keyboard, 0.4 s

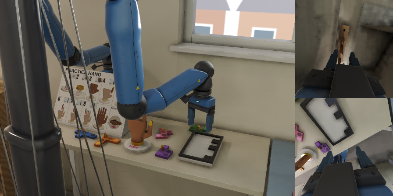R 209 561 1110, 0 100 0, 71 0 -71, 74. L -192 606 1614, 6 100 -3, -40 0 -92, 38. Base. Camera 741, 0 37 93, 100 0 0

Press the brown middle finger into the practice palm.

L> a9 f13 w8
